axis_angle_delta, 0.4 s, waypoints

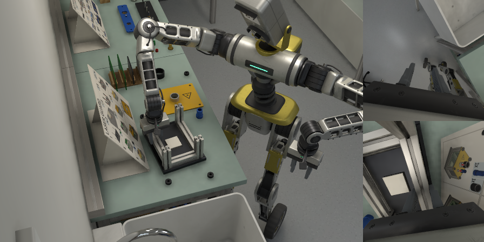R 419 -289 56, 0 0 -100, 82 -57 0, 30. L 360 300 172, 0 0 -100, -2 -100 0, 44. Base. Camera 1444 483 1475, -59 -37 -72, -53 85 0

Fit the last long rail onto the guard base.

right position: 0.0 0.0 -1.9; rotation: 0.46 -0.88 0.10 0.2; gripper: 0.1
left position: 0.0 0.0 0.0
base: 0.0 0.0 0.0
